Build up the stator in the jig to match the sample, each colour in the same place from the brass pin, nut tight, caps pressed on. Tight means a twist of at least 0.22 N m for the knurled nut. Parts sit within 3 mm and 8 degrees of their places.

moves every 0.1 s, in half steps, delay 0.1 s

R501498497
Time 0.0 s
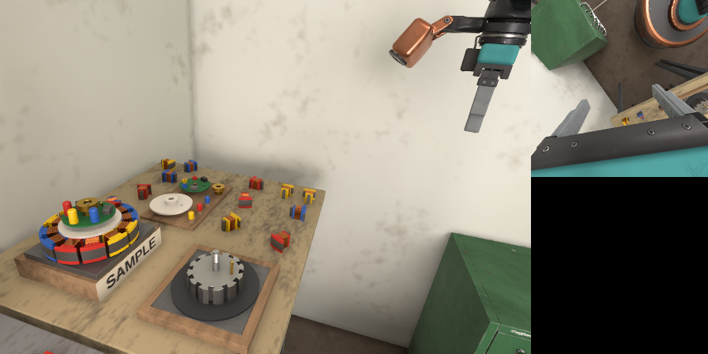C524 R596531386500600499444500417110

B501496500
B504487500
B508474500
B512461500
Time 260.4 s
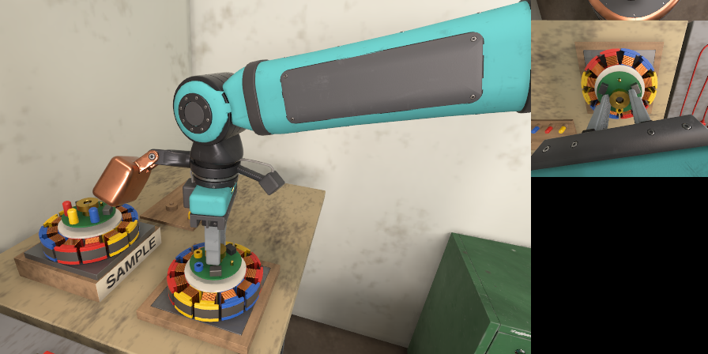C524 R486581350500600499489499401033

hold
R502498499500504500500
hold
hold
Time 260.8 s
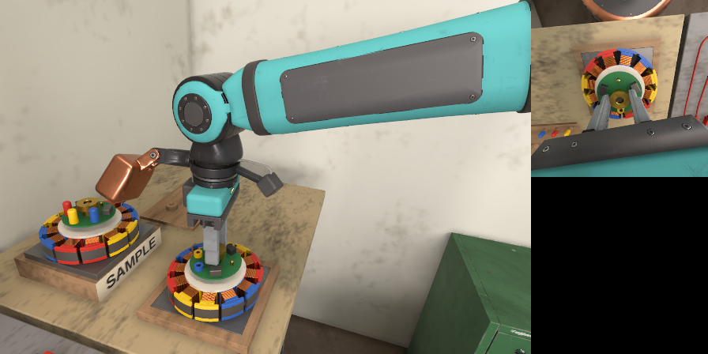C524 R486581350500600499485499401033

hold
R502498499500510500500
R501498497500522500500
R501498497500540500500
R501498497500554500500
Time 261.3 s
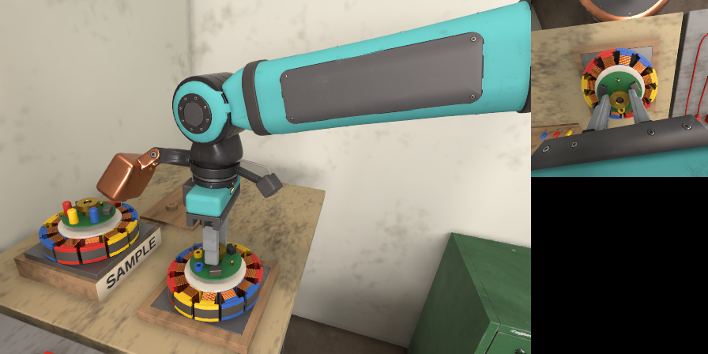C524 R486581350500600499479499402033

R501498497500570500500
R501498497500582500500
R501498497500590500500
R501498497500594500500
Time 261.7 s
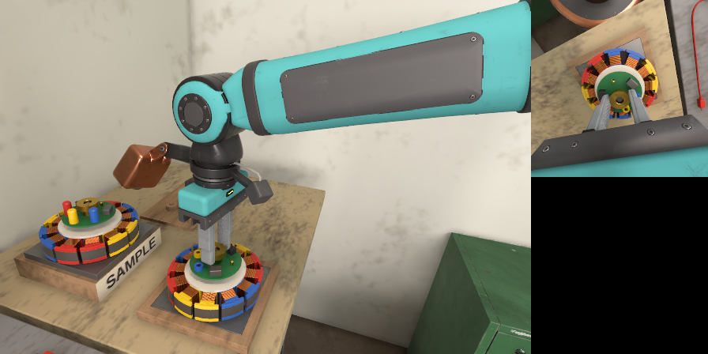C524 R486581350500600499439499420033

R501498497500594500500
R501498497500596500500
R501498497500596500500
R501500497500594500500
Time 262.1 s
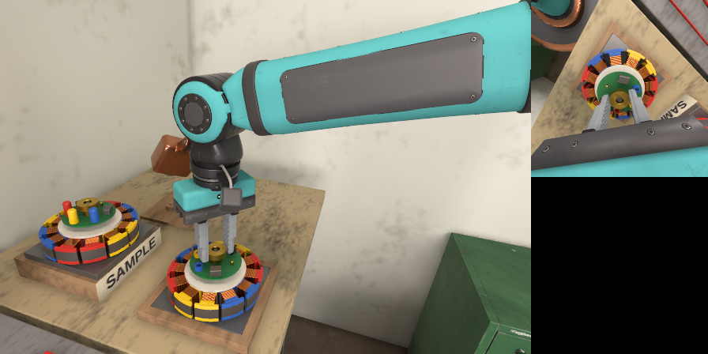C524 R486581349500600499411499455033

R501500497500586500500
R501498497500576500500
R501498497500560500500
R501498497500544500500
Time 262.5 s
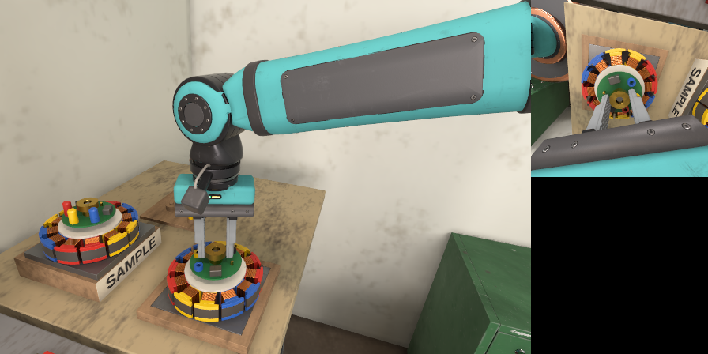C524 R486582349499600500400499499033

R501498497500530500500
R501498497500520500500
hold
hold
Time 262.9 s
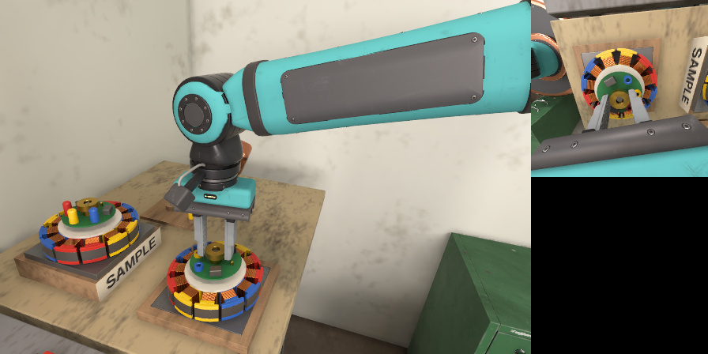C524 R486582349499600500401499517033

hold
hold
R501498497500508500500
R501498497500520500500
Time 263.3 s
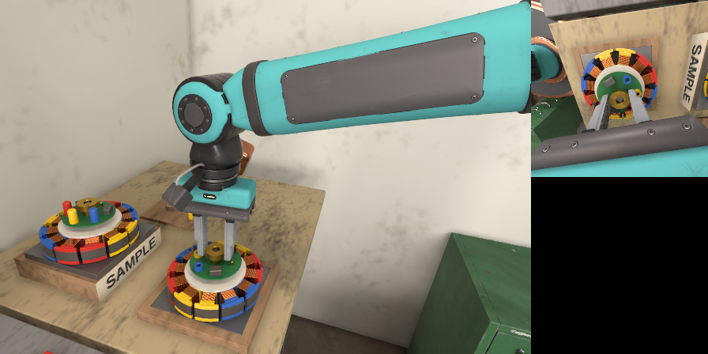C524 R486582349499600500402499519033

R501498497500536500500
R501498497500550500500
R501498497500566500500
R501498497500578500500
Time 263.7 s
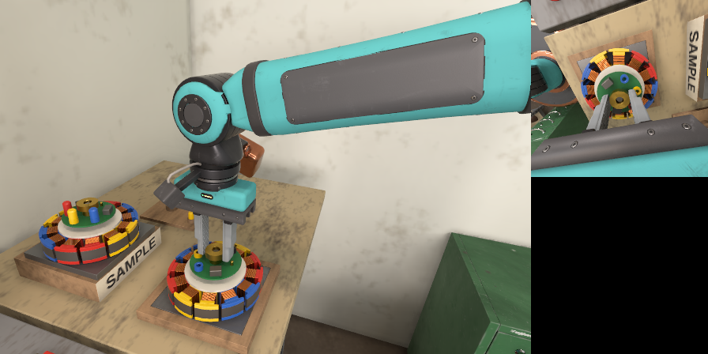C524 R486582349499600500409499541033

R501498497500586500500
R502498499499588498500
R502498499497590499500
R502498499498590501500
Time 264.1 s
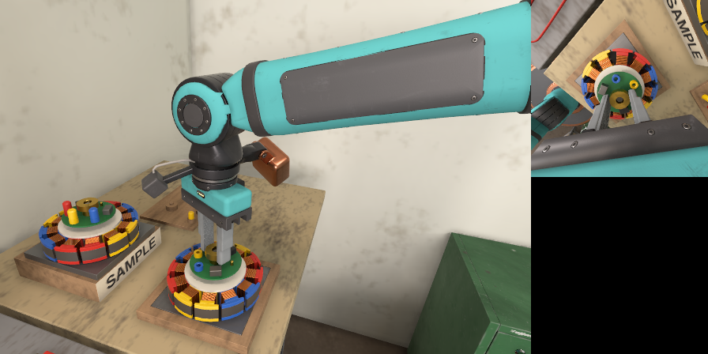C524 R485582349499600501443499582033

R502498499498590501500
R502498499499590498500
R502498499499582498500
R502498499499572498500
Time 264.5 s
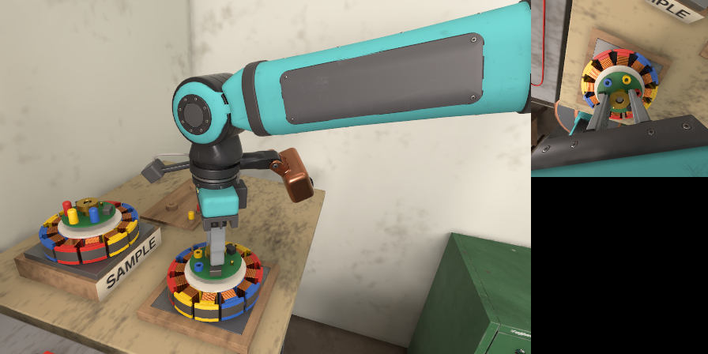C524 R485582349500600501487499599033

R502498499500556500500
R502498499500542500500
R502498499500528500500
R502498499500518500500
